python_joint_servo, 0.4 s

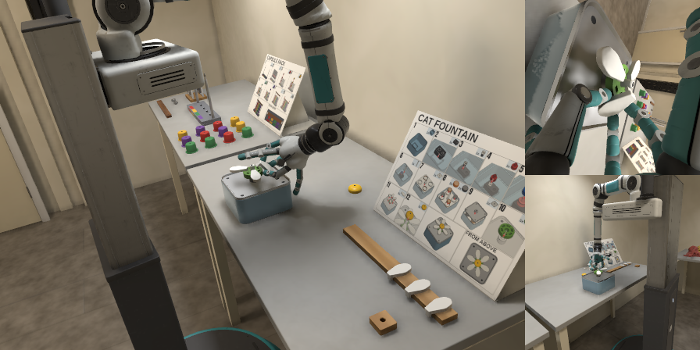R joints 15 80 93 -144 -63 65, 359 56 129, -50 69 -53, 55 72 42, 31, tips 0 -16 147, 112 -36 130, 14 21 149, -17 24 148, -110 -36 130. Torso joints 973. Base. Camera -122 -983 686, 36 82 -45, 87 -46 -14
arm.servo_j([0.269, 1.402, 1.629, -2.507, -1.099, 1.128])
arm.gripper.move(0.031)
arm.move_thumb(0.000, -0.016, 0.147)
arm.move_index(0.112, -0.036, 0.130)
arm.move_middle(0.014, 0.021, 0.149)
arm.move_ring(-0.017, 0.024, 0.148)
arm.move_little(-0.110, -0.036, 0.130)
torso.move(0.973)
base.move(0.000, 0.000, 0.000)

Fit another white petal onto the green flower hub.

arm.servo_j([0.268, 1.249, 1.850, -2.397, -0.845, 1.107])
arm.gripper.move(0.017)
arm.move_thumb(0.000, -0.008, 0.142)
arm.move_middle(0.013, 0.017, 0.148)
arm.move_ring(-0.014, 0.018, 0.146)
arm.move_little(-0.112, -0.036, 0.129)
